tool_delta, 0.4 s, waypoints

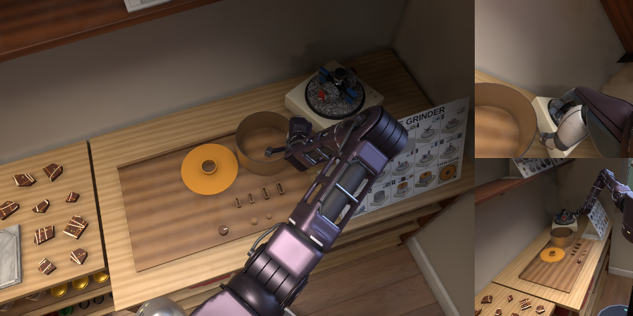R 97 955 590, -3 94 33, 17 -32 93, 33, tips 13 16 104, 17 61 105, 3 63 105, -10 62 102, -23 63 92. Base. Camera 1156, -6 88 47, 100 7 0

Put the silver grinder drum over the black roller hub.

R552434521473517451497t500501499i500500500m500498500r500500500l500500500 B500500500
